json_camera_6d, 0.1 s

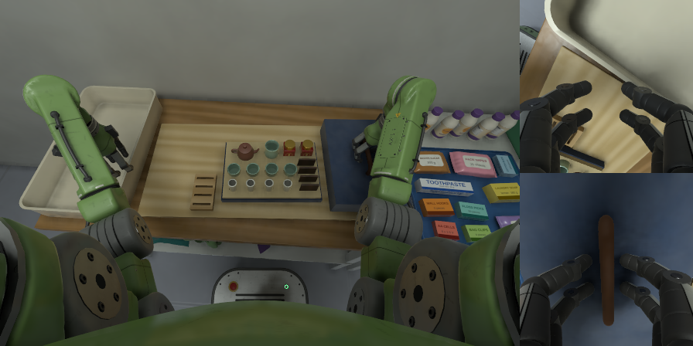R 345 -59 760, 0 47 88, -100 -2 1, 30, tips 19 -23 147, 18 23 147, -18 23 147, -18 -23 146. L -400 -29 678, 0 46 89, -50 -77 40, 32, tips 18 24 146, 18 -24 146, -18 -24 147, -18 24 146. Base. Head 0 62. Camera 747, 0 -47 -88
{"right": {"position": [0.345, -0.059, 0.760], "rotation": [-0.018, 0.883, -0.470, -1.000, -0.015, 0.010], "gripper": 0.030, "thumb": [0.019, -0.023, 0.147], "index": [0.018, 0.023, 0.147], "middle": [-0.018, 0.023, 0.147], "ring": [-0.018, -0.023, 0.146]}, "left": {"position": [-0.400, -0.029, 0.678], "rotation": [-0.866, 0.445, -0.230, -0.501, -0.766, 0.403], "gripper": 0.032, "thumb": [0.018, 0.024, 0.146], "index": [0.018, -0.024, 0.146], "middle": [-0.018, -0.024, 0.147], "ring": [-0.018, 0.024, 0.146]}, "base": [0.000, 0.000, 0.000], "head": [0.002, 1.083]}

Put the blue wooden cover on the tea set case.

{"right": {"position": [0.345, -0.059, 0.760], "rotation": [-0.018, 0.883, -0.468, -1.000, -0.015, 0.010], "gripper": 0.029, "thumb": [0.019, -0.021, 0.147], "index": [0.018, 0.021, 0.147], "middle": [-0.018, 0.022, 0.147], "ring": [-0.018, -0.022, 0.146]}, "left": {"position": [-0.400, -0.029, 0.678], "rotation": [-0.866, 0.445, -0.230, -0.501, -0.766, 0.403], "gripper": 0.032, "thumb": [0.018, 0.024, 0.146], "index": [0.018, -0.024, 0.146], "middle": [-0.018, -0.025, 0.147], "ring": [-0.018, 0.024, 0.146]}, "base": [0.000, 0.000, 0.000], "head": [0.002, 1.083]}
